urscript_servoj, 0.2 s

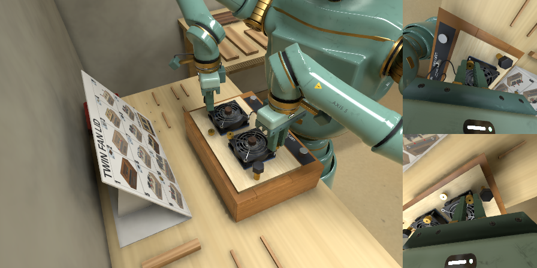R joints 142 29 -123 113 144 -82 127, 439 -130 166, 0 0 -100, -59 -81 0, 17. L joints 99 29 -71 111 147 -137 -144, 433 99 167, 0 0 -100, 99 -14 0, 17. Torso joints 269. Base. Camera 843 323 660, -44 -55 -71, -74 67 -6
servoj([2.4750, 0.5074, -2.1538, 1.9678, 2.5140, -1.4265, 2.2093]) # right
rq_move(217) # right
servoj([1.7198, 0.5057, -1.2404, 1.9459, 2.5630, -2.3860, -2.5073]) # left
rq_move(217) # left
set_torso([0.269])
set_base([0.000, 0.000, 0.0000])

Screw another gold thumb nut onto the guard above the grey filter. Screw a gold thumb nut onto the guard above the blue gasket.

servoj([2.4759, 0.5001, -2.1607, 1.9624, 2.5145, -1.4181, 2.2422]) # right
rq_move(255) # right
servoj([1.7078, 0.5092, -1.2331, 1.9457, 2.5613, -2.3968, -2.5456]) # left
rq_move(255) # left
set_base([0.000, 0.000, -0.0004])
